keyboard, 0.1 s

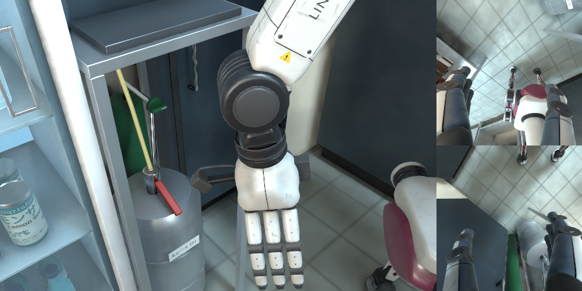R 150 455 882, 13 99 -1, -9 0 -100, 126, tips 0 -75 145, 23 74 147, 0 74 147, -23 74 147. L 80 428 346, 20 98 -2, 9 0 100, 126, tips 0 76 145, 23 -74 147, 0 -74 147, -23 -74 147. Camera 1175, -1 62 79, 100 1 0

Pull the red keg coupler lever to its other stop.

R> d3 f21 l2 L> d2 f22 s1 l2
